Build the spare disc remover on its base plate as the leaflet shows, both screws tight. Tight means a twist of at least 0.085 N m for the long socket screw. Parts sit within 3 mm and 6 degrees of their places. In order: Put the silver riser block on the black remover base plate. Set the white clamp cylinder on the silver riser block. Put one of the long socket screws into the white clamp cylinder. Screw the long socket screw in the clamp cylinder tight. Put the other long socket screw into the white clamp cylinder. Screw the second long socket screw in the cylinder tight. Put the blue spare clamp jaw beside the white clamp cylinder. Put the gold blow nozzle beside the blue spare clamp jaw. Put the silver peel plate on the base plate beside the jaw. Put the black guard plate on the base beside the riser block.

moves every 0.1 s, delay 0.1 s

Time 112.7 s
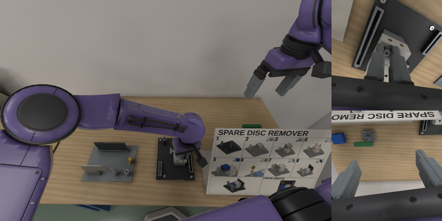C549 R575577328498600501401499484094e627563278 L520647310498600501403499474014e451550287

hold
L500500500500501500497
hold
hold
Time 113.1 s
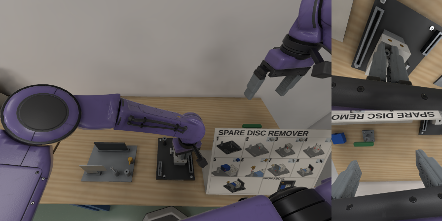C549 R575577328498600501401499484094e627563278 L520647310498600501403499475009e451550287

hold
L500500500500503500500
L500500500500521500500e492510505
L500500500500542500500
L500500500500558499500
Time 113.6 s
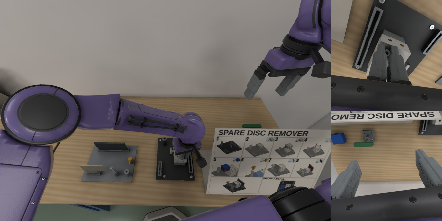C549 R575577328498600501401499484094e627563278 L519647310498600502401499486009e449553288

L500500500500564499500e485523509
L500500500500565500500
L500500500500565500500e487527508
L500500499500565500500
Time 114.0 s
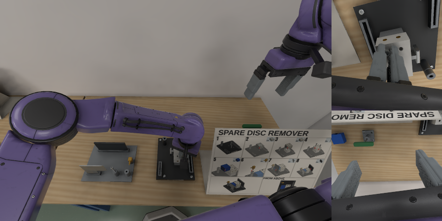C549 R575576328498600501401499484094e627563277 L519647310500600502418499557009e445560291

L500500499499565500500e488527506
L500500499499565500500
L500500499499565500500e491526504
L500499500500565500500
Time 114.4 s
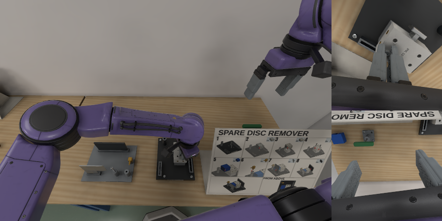C549 R575577328498600501401499484094e627563277 L520647310501600501480499598009e442568292

L500499500500566500500e492525502
L500499500500566500500
L500499499500565499500e494524502
L500499499500565499500e494523500
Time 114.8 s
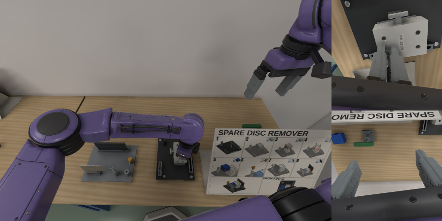C549 R575577328498600501401499484094e627563277 L520647310501600500554500584009e440576293

L500499499500565500500
L500499499500565500500e498523499
L500500500500565500500
L500500500499565500500e500523498
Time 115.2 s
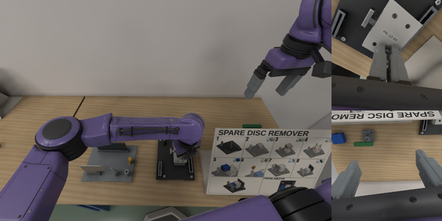C549 R575576328498600501401499484094e627563277 L521647310501600499597500524009e438584293

L500500500500562500500
L500500500500544500500
L500500500500524500500e500508499
L500500500500492500500
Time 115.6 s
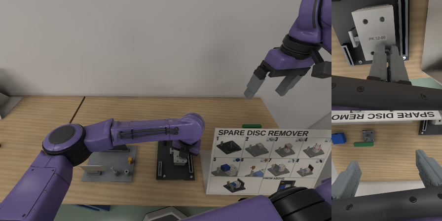C549 R575577328498600501401499484094e627563278 L521647310500600498592500460009e438588292

hold
L500500500500487500500
hold
hold
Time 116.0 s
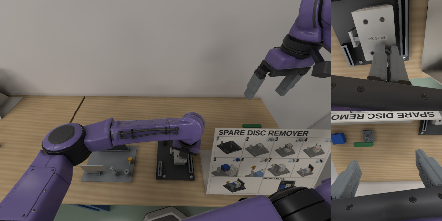C549 R575576328498600501401499484094e627563278 L521646310500600498595500470009e439587292

L500500500500500500509
hold
hold
hold
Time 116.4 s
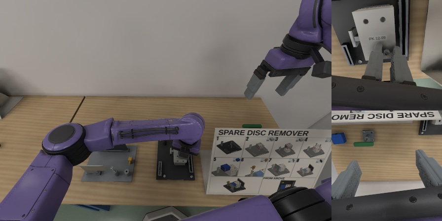C549 R575576328498600501401499484094e627563278 L521646310499600498595500470018e439587292

L500500499500498500500
L499500499500493500500
L499500499500483500500
L499500499500465500500e500491501
L500500500500449500500
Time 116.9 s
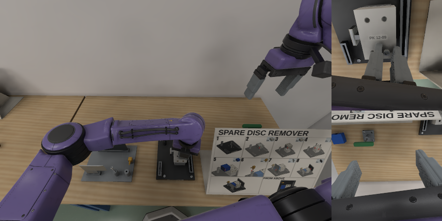C549 R575576328498600501401499484094e627563278 L521647310500600498598500481018e438585293

L500500500500439500500e501484501
L500500501501436500500
L500499500501436500500e503481502
L500499500501435500500
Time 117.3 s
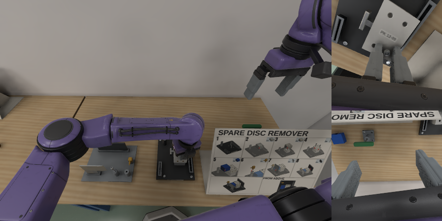C549 R575577328498600501401499484094e627563278 L520647310501600499588500548018e439579293

L500500499500435500500e505480500
L500500500500435500500
L499500500500435500500e504478498
L499500500500435500500
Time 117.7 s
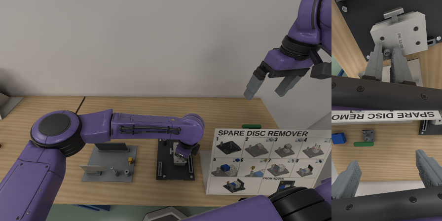C549 R575578328498600501401499484094e627564278 L520648311501600500530499595018e441572293

L500500499500436500500e507479497
L500499499500442500500
L500500500500461500500
L500500500500480500500
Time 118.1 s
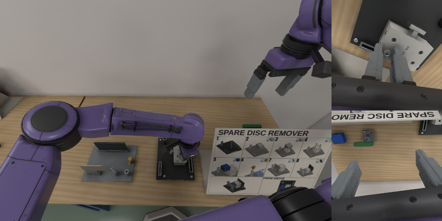C549 R575577328498600501401499484094e627563278 L520647310501600501459499591018e443564292

L500500500
L500499500500499500482
hold
hold
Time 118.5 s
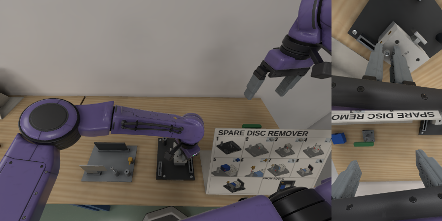C549 R575577328498600501401499484094e627563278 L520647310500600501450499586009e444564292

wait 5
L500499499
hold
hold
L500499499500503499500
L500499499500506499500
L501499499500509500500
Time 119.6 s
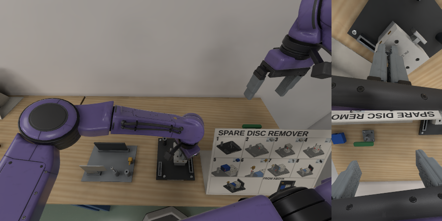C549 R575577328498600501401499484094e627563277 L520647310501600502452499588008e443564292

L501499499500509500500e499506501
L501499499500509500500
L501499499500509500500
L501499499500509500500
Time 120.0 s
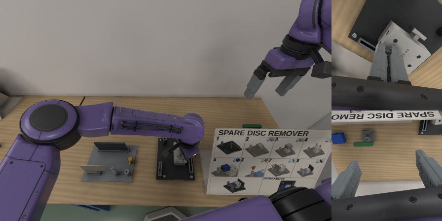C549 R575576328498600501401499484094e627563277 L520647310501600502462499592008e443565292

L501499499500509500500
L501499499500509500500
L501499500500510499500
L500499499499510499500
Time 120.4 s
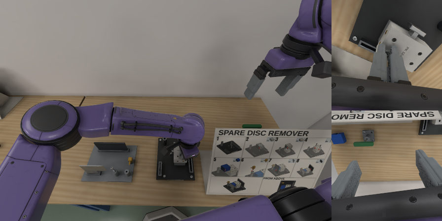C549 R575576328498600501401499484094e627563277 L520647310501600502471499596008e443566292

L500499499499509499500
L500499499500509500500
L500499499500509500500e499506501
L500500500500509500500
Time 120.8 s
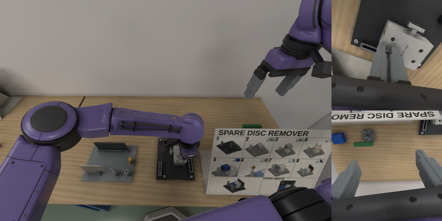C549 R575577328498600501401499484094e627563277 L520647310501600501480499598008e442567292

L500500500500509500500
hold
hold
hold
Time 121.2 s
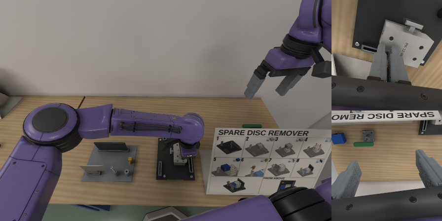C549 R575576328498600501401499484094e627563278 L520647311501600501489499599009e442568293

hold
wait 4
L500501500500501500515
hold
hold
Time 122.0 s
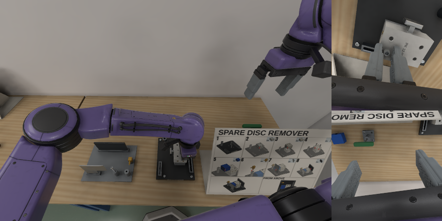C549 R575576328498600501401499484094e627563278 L520647311501600501490499600024e442568292

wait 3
L500497500
L500494500
L499489500
L498485500
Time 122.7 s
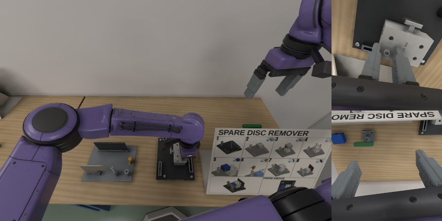C549 R575576328498600501401499484094e627563278 L520646311501600501490499600024e442567292

L494481499
L490479498500502500500e487490498
L480481497500505500500e478492498
L472483495499507500500e470494497
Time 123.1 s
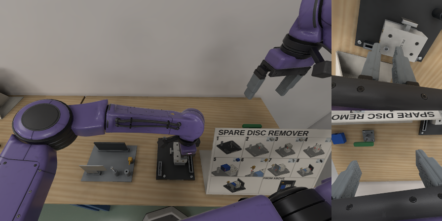C549 R575576328498600501401499484094e627563278 L518639310501600501491499600024e438564292

L462486493499508500500e461491494
L457489490499506500500e456491491
L453494490500504500500e454494489
L451498490e455498487
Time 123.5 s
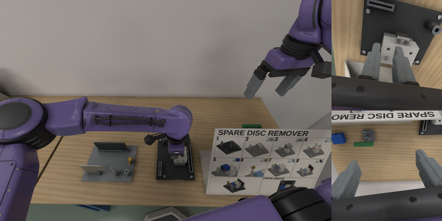C549 R575577328498600501401499484094e627563278 L506635308502600501500499600024e424561289

L450501491e454500484
L450501492e454500481
L450501491e454501478
L449502489e455501475
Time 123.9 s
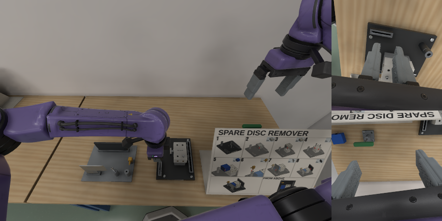C549 R575577328498600501401498484094e627563278 L491635305502600501501499600024e412561285

L450502488e455503472
L450502489
L452501490
L453500492
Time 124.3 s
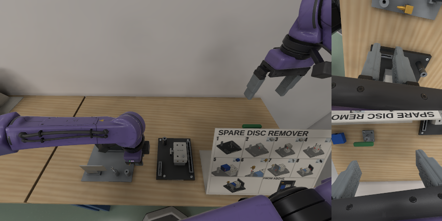C549 R575577328498600501401499484094e627563278 L475635301502600501501499600024e396562275

L455500493e466506465
L457502494e470508466
L462507494e475512470
L469511495
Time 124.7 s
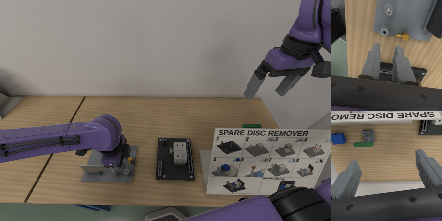C549 R575576328498600501401499484094e627563278 L457635298502600501501499600024e382565260

L476513496
L482512498
L487509499
L491506500
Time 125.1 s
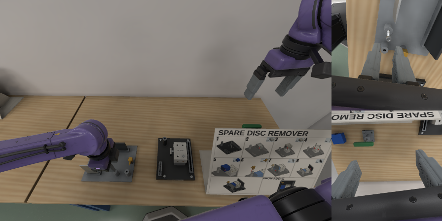C549 R575577328498600501401499484094e627563278 L450639297502600501501499600024e379568255

L494503500
L497502501
hold
hold
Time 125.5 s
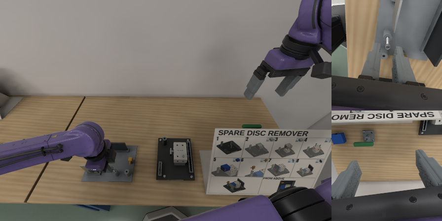C549 R575577328498600501401499484094e627563278 L447641297502600501501499600024e377569254

L500500500
hold
hold
L499504501500500500496
L499509502
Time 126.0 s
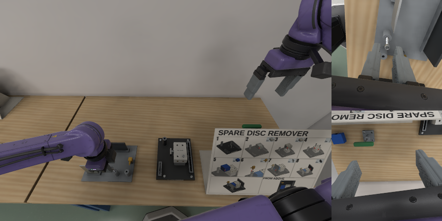C549 R575577328498600501401499484094e627563278 L447641297502600501501499600020e377569254

L499513502
L499514501
L500512500
L500509499
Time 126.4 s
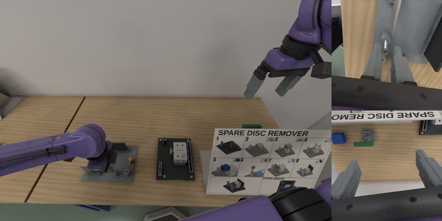C549 R575577328498600501401499484094e627563278 L447646298502600500500500600020e378570255

hold
hold
L500501500
hold
hold
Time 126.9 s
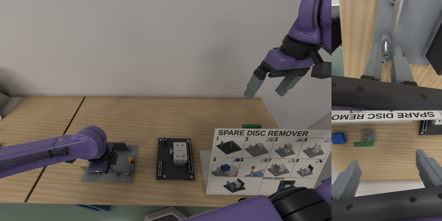C549 R575577328498600501401499484094e627563278 L447647298502600501501499600020e378571255

L500500500500500500480
hold
hold
hold
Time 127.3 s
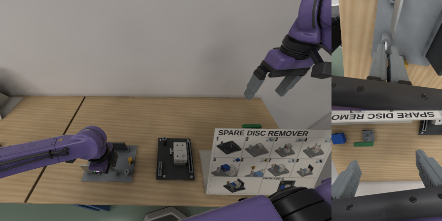C549 R575577328498600501401499484094e627563278 L447647298502600501501499600009e378571255

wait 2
L500497500
L500494499
L500489499e500498498
L500485499e498496496
L499478500e498493495
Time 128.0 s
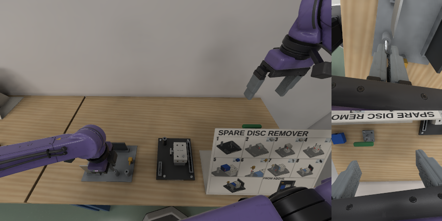C549 R575577328498600501401499484094e627563278 L447644297502600501501499600009e377570254

L500473500
L501467501
L504464503
L511463506500497500500
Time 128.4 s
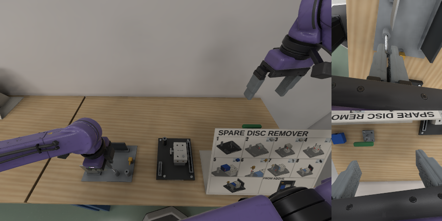C549 R575577328498600501401499484094e627563278 L447636297502600501501499600009e377567253

L519467508499494500500
L525474509499489500500e517481520
L527481510500486500500
L526490509500482500500
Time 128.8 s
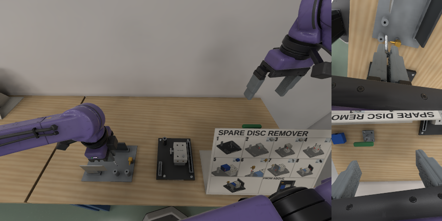C549 R575577328498600501401499484094e627563278 L454624301501600500490500600009e383558258

L525495508501479500500
L525500508500477499500
L525501509500477499500e521489519
L526501510500477499500e522490519
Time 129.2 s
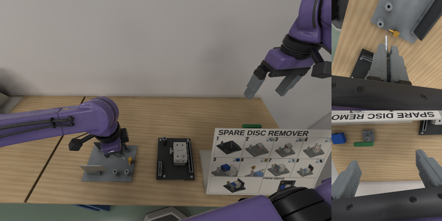C549 R575576328499600501401499484094e627563278 L462623303501600501468499595009e388554264

L526500510500477500500e523490518
L526499509501477500500e524489516
L525499508500476500500e525489515
L525499508500477500500
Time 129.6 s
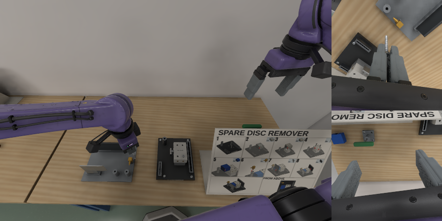C549 R575577328498600501401499484094e627563277 L470623306501600501444499583009e396550270

L525500508500477500500
L525500508501477500500
L525499509501476499500
L525499509501476499500e525492510
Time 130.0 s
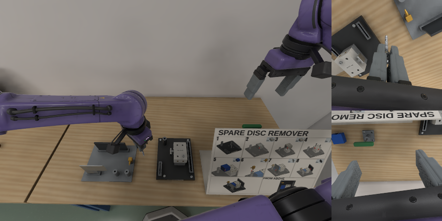C549 R575577328499600501401499484094e627563278 L479623309500600501423499564009e405546275

L525499510500477499500
L525499509500477500500
L524499510500477500500
L524499510500477500500
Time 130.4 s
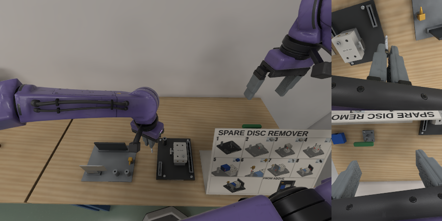C549 R575577328499600501401499484094e627563278 L487623312500600502409499541009e414543278

L525499510501477500500e527494505
L525500509500477500500
L526500509501477500500
L526500508500477499500
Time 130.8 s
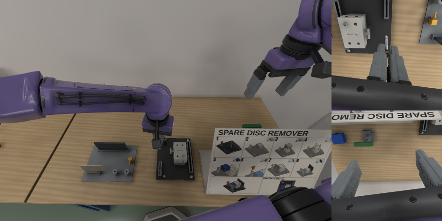C549 R575577328498600501401499484094e627563278 L497623316499600501401499511009e427540281

L525500508501476499500
L524500508500476499500e526498502
L522500508500477500500e526499502
L521500509500480500500e524501502
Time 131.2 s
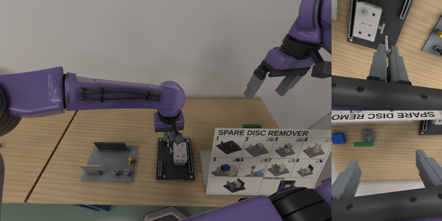C549 R575577328498600501401499484094e627563278 L504623318499600501401499486009e434538281

L519501509501483500500e523501501
L518504507501488500500
L515506505
L512506503
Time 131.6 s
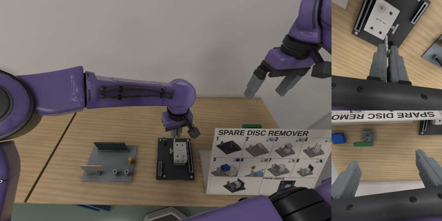C549 R575577328498600501401499484094e627563278 L511624321498600501406499467009e444539282

L509505503
hold
hold
hold
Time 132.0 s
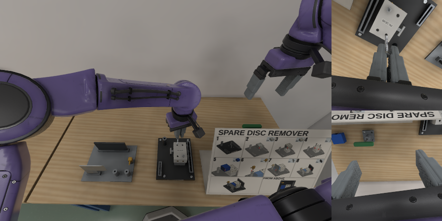C549 R575576328498600501401499484094e627563278 L514625322498600501406499467009e447541283

hold
L500501500
L500502500
L500503500
L500503500
hold
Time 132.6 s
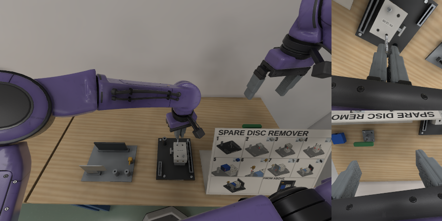C549 R575577328498600501401499484094e627563278 L514626322498600502406499467009e447541283

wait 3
L499500500
hold
L499501501
L499502500
L500502500
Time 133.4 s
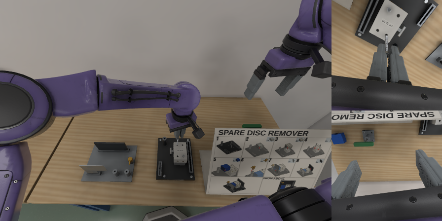C549 R575576328498600501401499484094e627563278 L514626322498600502406499467009e447541283

L500502500
hold
L499502500
L499502500
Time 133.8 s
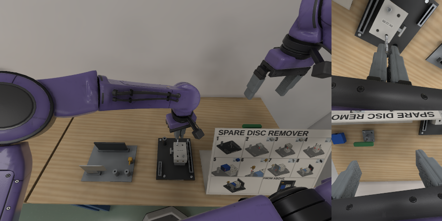C549 R575576328498600501401499484094e627563278 L514627322498600502406499467009e447542283

L499503500
L500502500
hold
L500502500
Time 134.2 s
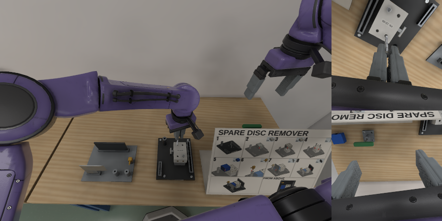C549 R575576328498600501401499484094e627563278 L514628322498600501406499467009e447542283

L500502500
L500504499
L500505499
L500506499
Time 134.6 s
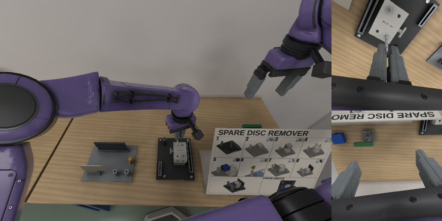C549 R575576328498600501401499484094e627563278 L514628322498600502406499467009e447542283

L500506500
L501506500
L501506499
L500505499
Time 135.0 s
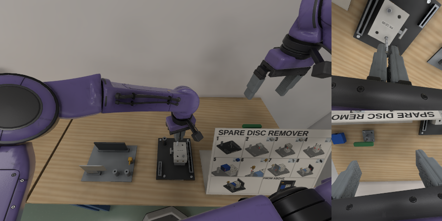C549 R575576328498600501401499484094e627563278 L514631322498600502406499467009e448543284

L499505500
L499505500e497505503
L499506500
L500506500
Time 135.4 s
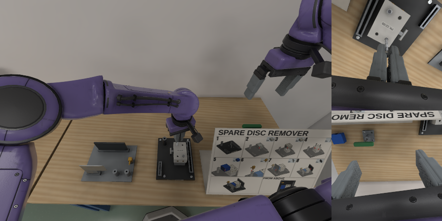C549 R575576328498600501401499484094e627563278 L514633322498600502406499467009e447544285

L500506500
L500506500
L499506500
L499506500
